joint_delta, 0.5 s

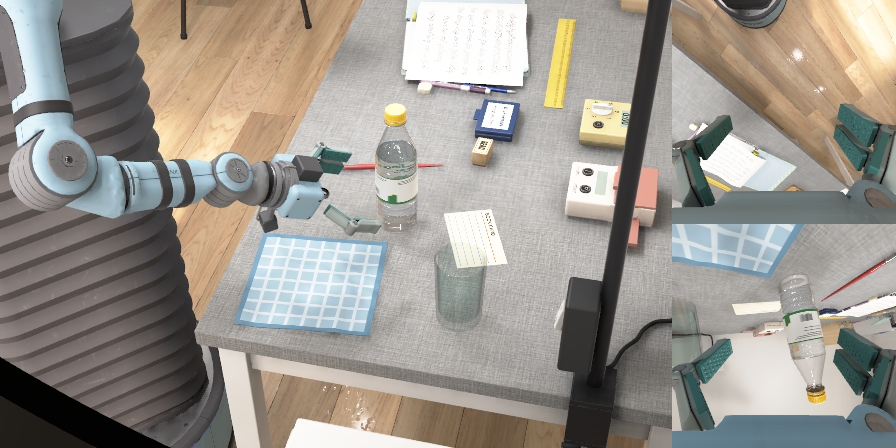R joints -28 47 98 -7 -9 68, 385 -429 113, 88 -3 -48, 14 97 19, 120. L joints 65 0 44 0 -109 0, 552 212 243, 0 0 -100, 0 100 0, 120. Torso joints 405. Camera -181 -1460 1081, 34 67 -66, 87 -49 -5

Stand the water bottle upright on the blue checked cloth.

R504468542555453448500 L500501499501501500500
